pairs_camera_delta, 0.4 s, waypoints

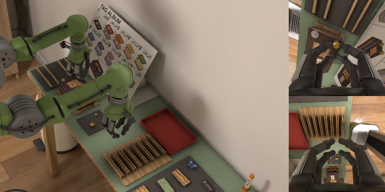R -94 119 1419, -8 71 70, -81 37 -46, 7, tips 19 -12 146, 18 12 147, -18 12 147, -18 -12 147. L -276 -93 1737, -8 71 70, 52 -57 64, 12, tips 19 13 146, 18 -16 146, -18 -6 146, -18 4 146. Base. Camera 1239, 8 -71 -70

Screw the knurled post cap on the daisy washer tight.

R: position x=+0 y=+0 z=+0 rotation rx=-0.1 ry=-0.2 rz=+0.2 index index_x=+0 index_y=-1 index_z=+0 middle middle_x=+0 middle_y=+0 middle_z=+0 ring ring_x=+0 ring_y=+0 ring_z=+0 | L: position x=-12 y=+6 z=-7 rotation rx=-3.6 ry=+33.0 rz=+32.1 grip=-12 thumb thumb_x=+0 thumb_y=-13 thumb_z=-5 index index_x=+0 index_y=+18 index_z=-7 middle middle_x=+0 middle_y=+19 middle_z=-9 ring ring_x=+0 ring_y=-19 ring_z=-10 | base forward=-1 left=+0 turn_left=+0.0
